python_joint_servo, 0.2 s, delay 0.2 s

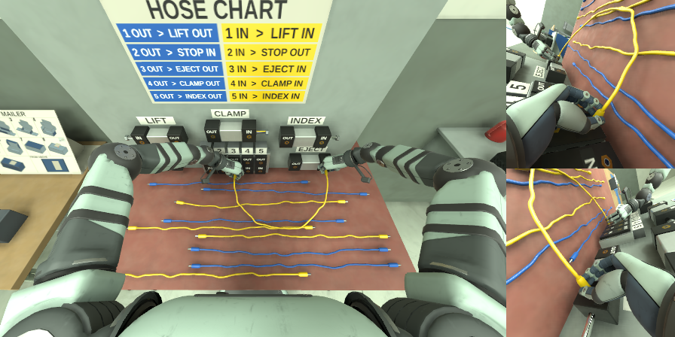R joints 96 42 32 63 -4 -42 -124, 577 -313 898, 27 -2 -96, 8 100 0, 8, tips 8 27 104, 18 47 105, 5 48 105, -9 36 47. L joints 91 19 40 67 2 -26 -115, 573 79 867, 23 -1 -97, 5 100 0, 7, tips 14 -27 105, 25 -45 105, 8 -47 105, -8 -36 47. Torso joints 823. Base. Head 0 54. Camera 127 -1 1546, 58 0 -81, 0 -100 0
right.servo_j([1.681, 0.732, 0.551, 1.093, -0.075, -0.740, -2.165])
right.gripper.move(0.008)
right.move_thumb(0.008, 0.027, 0.104)
right.move_index(0.018, 0.047, 0.105)
right.move_middle(0.005, 0.048, 0.105)
right.move_ring(-0.009, 0.036, 0.047)
left.servo_j([1.588, 0.327, 0.707, 1.174, 0.036, -0.453, -2.013])
left.gripper.move(0.007)
left.move_thumb(0.014, -0.027, 0.105)
left.move_index(0.025, -0.045, 0.105)
left.move_middle(0.008, -0.047, 0.105)
left.move_ring(-0.008, -0.036, 0.047)
torso.move(0.823)
base.move(0.000, 0.000, 0.000)
head.move(0.002, 0.947)

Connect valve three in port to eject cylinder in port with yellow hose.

right.servo_j([1.657, 0.726, 0.569, 1.059, -0.102, -0.729, -2.174])
right.gripper.move(0.000)
right.move_thumb(0.013, 0.056, 0.091)
right.move_index(0.017, 0.034, 0.099)
right.move_middle(0.005, 0.036, 0.099)
right.move_ring(-0.009, 0.037, 0.047)
left.servo_j([1.575, 0.315, 0.705, 1.143, 0.018, -0.437, -2.030])
left.gripper.move(0.000)
left.move_thumb(0.016, -0.060, 0.090)
left.move_index(0.017, -0.031, 0.099)
left.move_middle(0.005, -0.035, 0.098)
left.move_ring(-0.008, -0.037, 0.047)
